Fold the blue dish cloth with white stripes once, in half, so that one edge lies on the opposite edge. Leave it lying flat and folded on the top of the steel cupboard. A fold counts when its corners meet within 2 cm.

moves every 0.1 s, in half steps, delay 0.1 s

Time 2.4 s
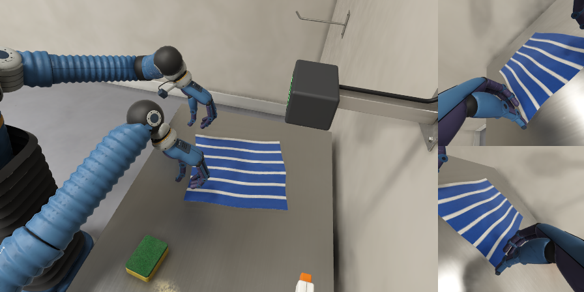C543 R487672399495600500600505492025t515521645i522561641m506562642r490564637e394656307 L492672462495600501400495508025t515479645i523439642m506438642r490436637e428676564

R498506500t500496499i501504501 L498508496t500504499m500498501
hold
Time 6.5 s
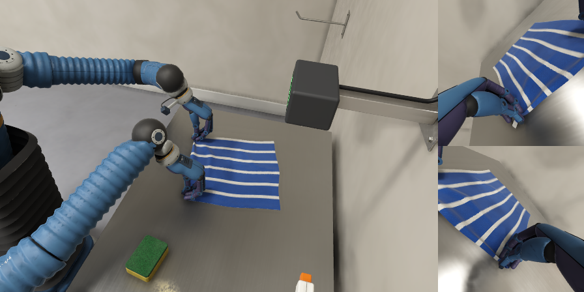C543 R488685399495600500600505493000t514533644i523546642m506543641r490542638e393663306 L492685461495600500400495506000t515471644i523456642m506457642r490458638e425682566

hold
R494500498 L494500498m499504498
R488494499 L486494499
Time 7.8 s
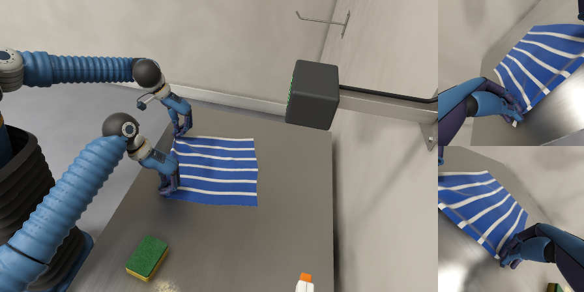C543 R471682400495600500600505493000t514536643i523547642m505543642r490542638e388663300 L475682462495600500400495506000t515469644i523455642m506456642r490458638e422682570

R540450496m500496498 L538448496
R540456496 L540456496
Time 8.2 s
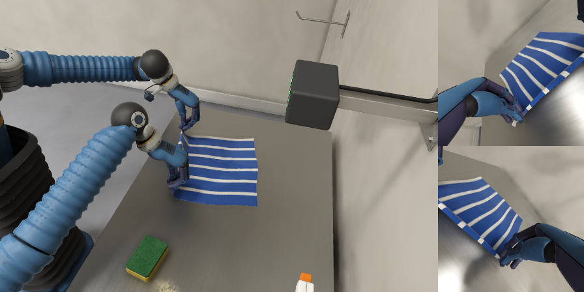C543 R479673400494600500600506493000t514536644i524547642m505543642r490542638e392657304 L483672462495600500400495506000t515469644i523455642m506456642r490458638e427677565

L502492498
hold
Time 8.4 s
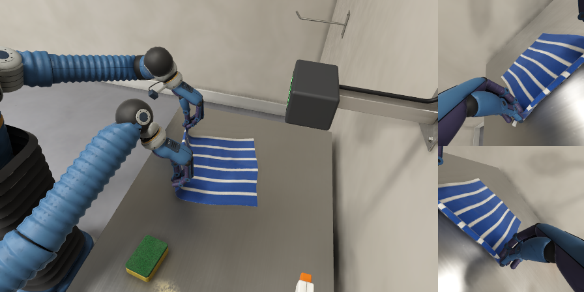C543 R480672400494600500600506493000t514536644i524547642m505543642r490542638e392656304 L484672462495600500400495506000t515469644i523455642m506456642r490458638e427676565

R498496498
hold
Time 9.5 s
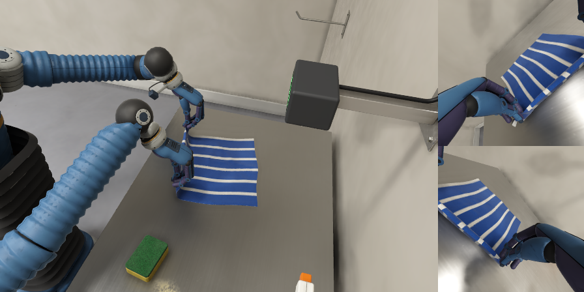C543 R481670400494600500600506494000t514536644i524547642m505543642r490542638e393655305 L485671462494600500400494506000t515469644i523455642m506456642r490458638e428673565

R564452495503500510500 L560452495501500510500e526456469
R580456494503500512500 L576458494501500512500e532468454
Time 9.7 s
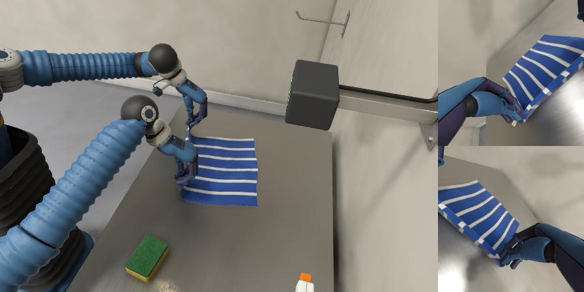C543 R485668399492600500599508494000t514536644i524547642m505543642r490542638e395654307 L489668461492600501401492506000t515469644i523455642m506456642r490458638e429671564

R586470492501500512500 L582472494501498512500
R590486491501500510500 L586488494501498510500
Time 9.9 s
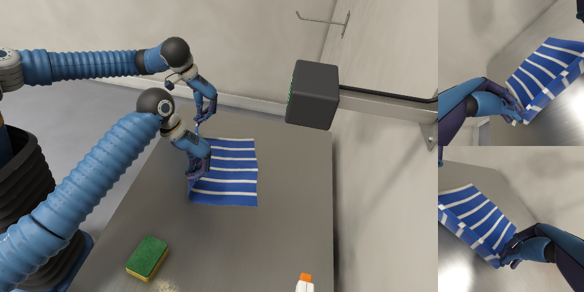C543 R493663399487599501599513494000t514536644i524547642m505543642r490542638e398650312 L496664461487599501401487506000t515469644i523455642m506456642r490458638e432666560

R590496491500500508500 L586498494501500510500
R588514493501500510500 L582512494501500510500
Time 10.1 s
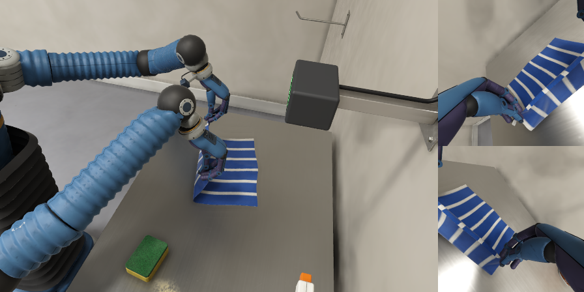C543 R502662398483598501598517494000t514536644i524547642m505543642r490542638e402647319 L505663460483598501402483506000t515469644i523455642m506456642r490458638e435665554

R586524494501500510500 L580524494501500510500
R582538494501498510500 L578536494500500508500
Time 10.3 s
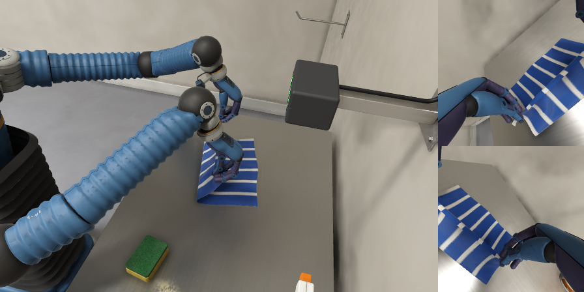C543 R511663397478598502597522495000t514536644i524547642m505543642r490542638e405645327 L514664460478598501403478506000t515469644i523455642m506456642r490458638e437664549

R576548492500498508500 L572544494500498508500e517500451
R566552495500500508500e529510595 L562548495500498508500
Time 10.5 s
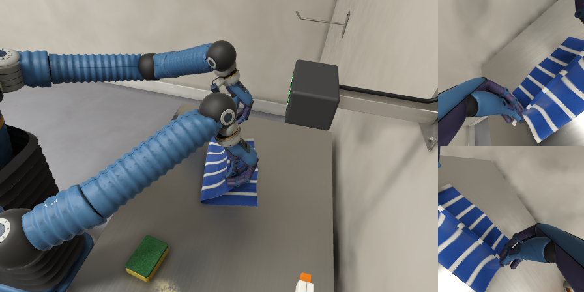C543 R520667397474597502596526495000t514536644i524547642m505543642r490542638e409644335 L522668459474597501404474506000t515469644i523455642m506456642r490458638e439664544

R556550495498500508500 L554546497500500508500
R542548498498500506500 L540544498502500506500
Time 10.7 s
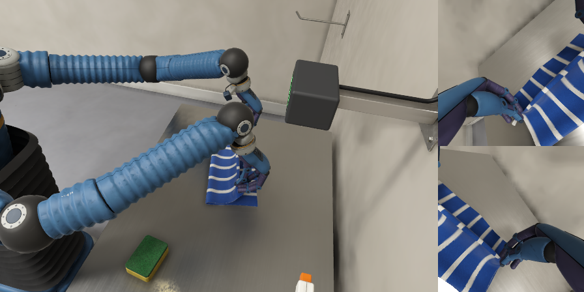C543 R529673396469595503595531495000t514536644i524547642m505543642r490542638e413644348 L530674458470595501405470505000t515469644i523455642m506456642r490458638e441664537

R532538496500500504500 L530534498502500504500
R518524495500500502500 L516520497500500502500
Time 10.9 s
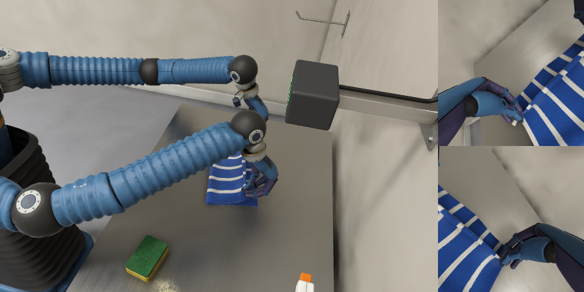C543 R533679396467594502594533495000t514536644i524547642m505543642r490542638e414644355 L535679458467594502406467505000t515469644i523455642m506456642r490458638e442664534

R508514496 L508512498500500502500
hold
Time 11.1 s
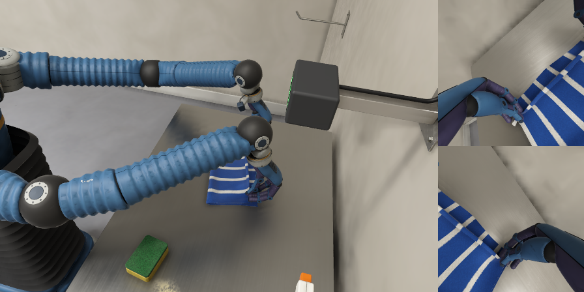C543 R535681396466594503594534496000t514536644i524547642m505543642r490542638e415644356 L536681458466594502406466505000t515469644i523455642m506456642r490458638e442665534

R498500498
L498496498
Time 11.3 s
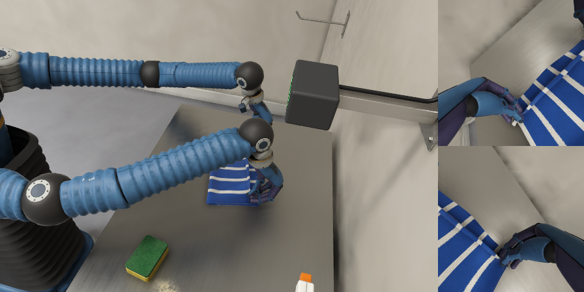C543 R536682396466594502594534496000t514536644i524547642m505543642r490542638e415644357 L537682458466594502406466505000t515469644i523455642m506456642r490458638e443665533

hold
hold
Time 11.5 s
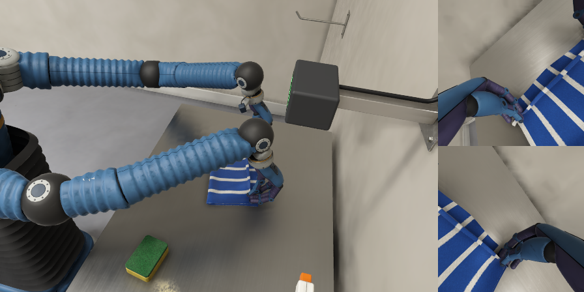C543 R536682396466594502594534496000t514536644i524547642m505543642r490542638e415644358 L537682458466594502406466505000t515469644i523455642m506456642r490458638e443665533

R496494498m500497498r500501500e503490522 Lt501486499i498506497m500504498r500499500
Rt501500500i499503499m501508500r499511502e503486522 L496492498t501497500i500495500m500493500r499489502
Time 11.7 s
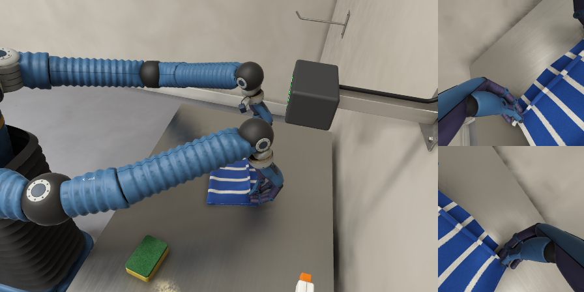C543 R536682396466594502594534496000t514536644i524547642m505543642r490542638e415644357 L537682458466594502406466505000t515469644i523455642m506456642r490458638e443665533

Rt500478501i501518501m501529504r499528502 Lt500519501i501478502m501475502r499472502
R496492498t501468500i500533501m501541503r500540500e503490522 L498492500t500534499i502465501m500463501r500461500
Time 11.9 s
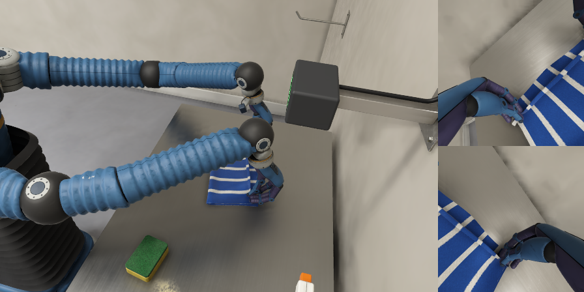C543 R536682396466594502594534496000t514536644i524548642m506545642r489545638e415643357 L537682458466594502406466505000t515468644i523454642m506454642r489455638e442665533

Rt500465498i501532500m500527499r501528498e503488522 Lt500532497i500472500m500473499r501472498
R496492498i498521498m499513496 L498494498i499481498m500485498r501487498
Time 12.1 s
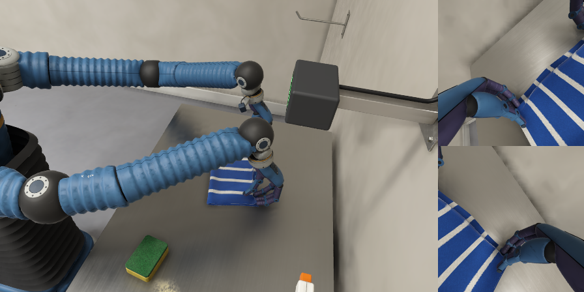C543 R536681396466594502594534496049t515511645i524573644m507578646r489577639e415641357 L537682458466594502406466505052t515493644i524427644m506425644r489424639e443665533

Ri499508499m500505498r500506499 Lm500493499r500493499
R494494498e505492522 L496492498m500495500
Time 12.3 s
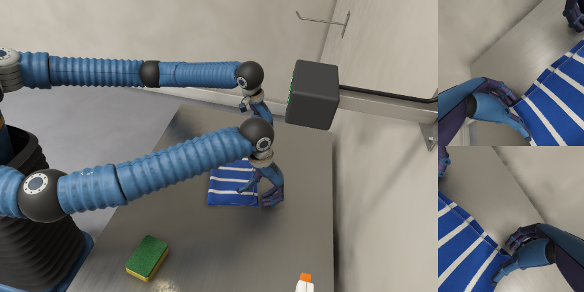C543 R536681396466594502594534495068t515500643i524583642m506582643r490582638e415640357 L537681458466594502406466505068t515501643i523419643m506419642r490418638e443664533

R494488498m500502500 L496486498500500498500
R494476498500500496500 L496476498500500496500
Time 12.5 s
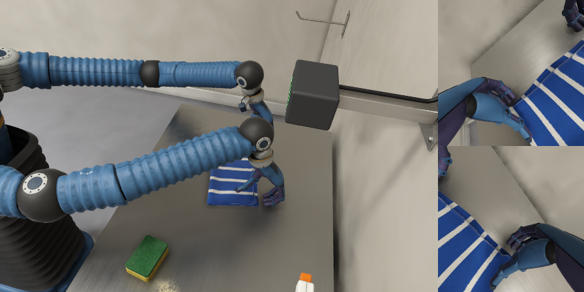C543 R536681396466594502594534496074t515497642i523586642m506585642r489586638e414639357 L537681458466594502406466505072t515502642i523414642m506415642r489414638e443664533

R490460501500500492500 L492460500500500494500
R486448497499500490500 L488446501499500490500
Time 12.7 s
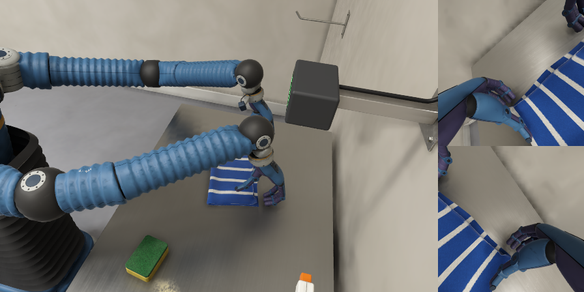C543 R536679396467594502594533496074t515497642i523586642m506586642r489586638e414638355 L537679458467594502406467505073t515502642i523414642m506414642r489413637e443664533

R476430493499500488500 L476430505499500486500e497478520
R463418490501500484500 L462418510499500484500
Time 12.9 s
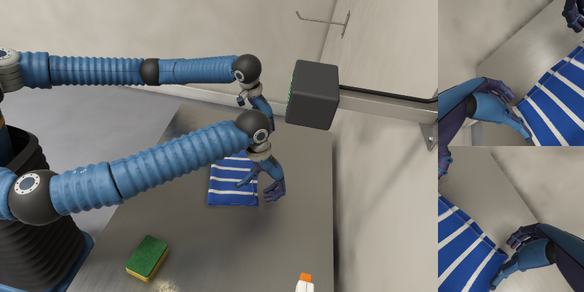C543 R535675396470595501595530495074t515497642i523586642m506586642r489586638e413636351 L536674458470595501405470505073t515502642i523414642m506414642r489413637e442662534

R443412485501500480500 L445412517499500482500
R425418482499500480500 L429418520499500480500
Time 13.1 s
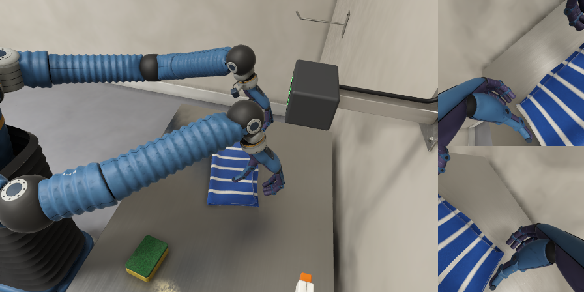C543 R532667395476597501597524495074t515497642i523586642m506586642r489586638e411633344 L533667460476597501403476505073t515502642i523414642m506414642r489413637e441660539

R411428479499500480500 L415430526499500478500
R407440477501502480500 L411440529499500480500
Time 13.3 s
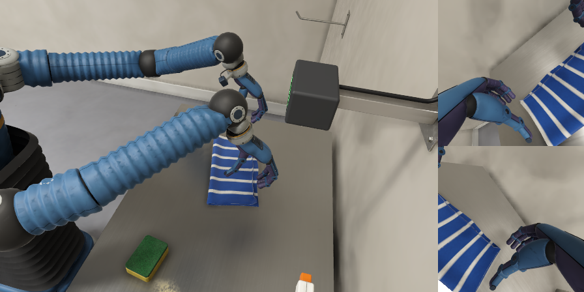C543 R525658393483599500599517495074t515497642i523586642m506586642r489586638e406630332 L527658462483599501402483505073t515502642i523414642m506414642r489413637e439659545

R425460480501502486500 L427460524499500486500
R451476487500500492500 L453476514500500492500e484500533
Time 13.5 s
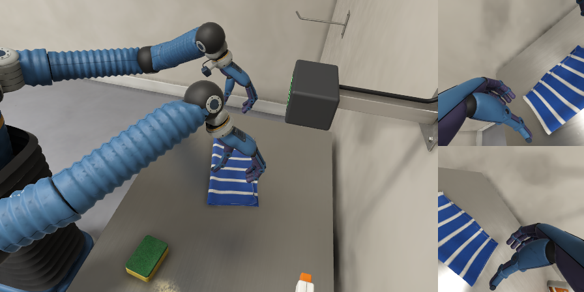C543 R514651390493600500600507494074t515497642i523586642m506586642r489586638e398628316 L516651466493600500400493505073t515502642i523414642m506414642r489413637e435659555

R478490495 L478490507
hold
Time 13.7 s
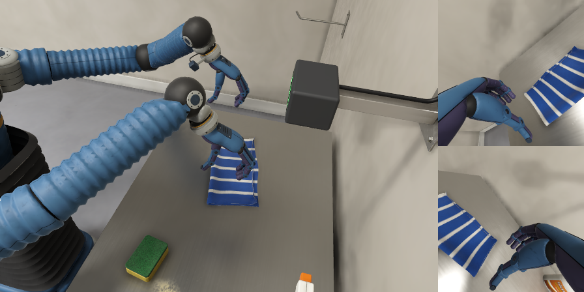C543 R510650390495600500600505495074t515497642i523586642m506586642r489586638e397627314 L512650467496600500400496505073t515502642i523414642m506414642r489413637e434659558

hold
L496496498
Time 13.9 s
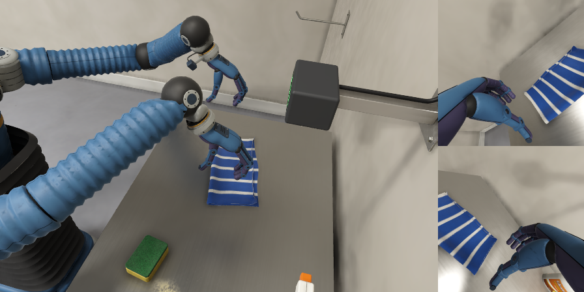C543 R510650390495600500600505495074t515497642i523586642m506586642r489586638e397627314 L512650467495600500400495505073t515502642i523414642m506414642r489413637e434659558

R496494498
hold
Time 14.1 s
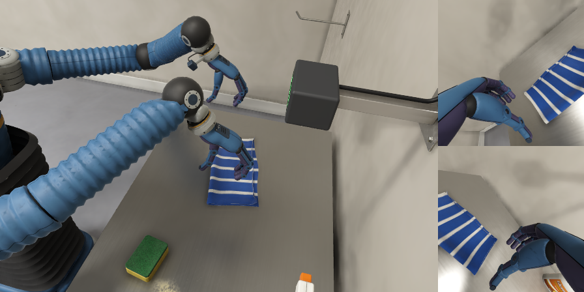C543 R510650390495600500600505495074t515497642i523586642m506586642r489586638e397627314 L512650467495600500400495505073t515502642i523414642m506414642r489413637e434659558

hold
R496496498 L498494498
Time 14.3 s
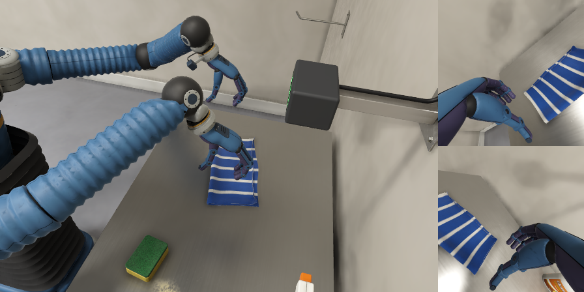C543 R510649390495600500600505495074t515497642i523586642m506586642r489586638e397627314 L512650467495600500400495505073t515502642i523414642m506414642r489413637e434659558

hold
hold
hold
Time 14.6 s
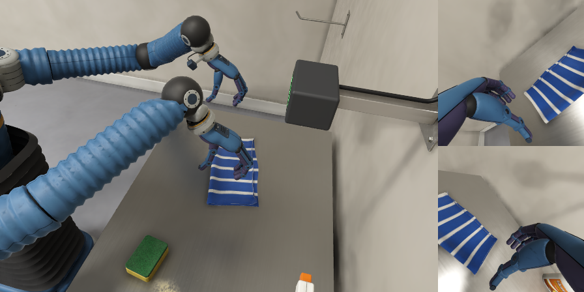C543 R510649390495600500600505495074t515497642i523586642m506586642r489586638e397627313 L512649467495600500400495505073t515502642i523414642m506414642r489413637e434658558

L496496498
hold
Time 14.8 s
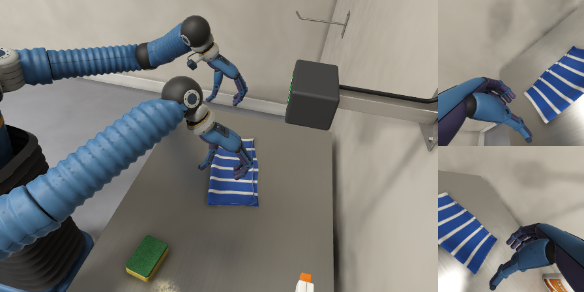C543 R510649390495600500600505495074t515497642i523586642m506586642r489586638e397627313 L512649467495600500400495505073t515502642i523414642m506414642r489413637e434658558

hold
hold
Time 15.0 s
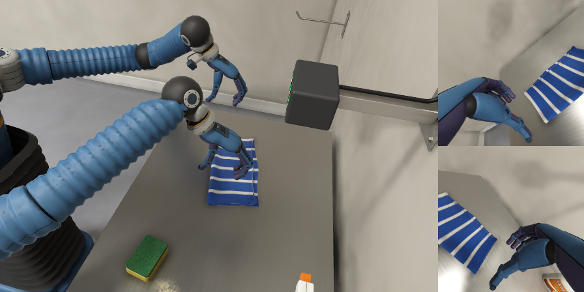C543 R510649390495600500600505495074t515497642i523586642m506586642r489586638e397627313 L512649467495600500400495505073t515502642i523414642m506414642r489413637e434658558

hold
hold
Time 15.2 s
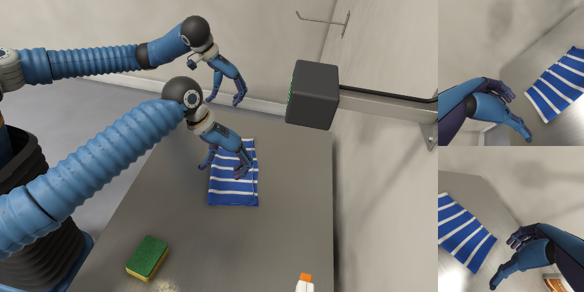C543 R510649390495600500600505495074t515497642i523586642m506586642r489586638e397627313 L512649467495600500400495505073t515502642i523414642m506414642r489413637e434658558

hold
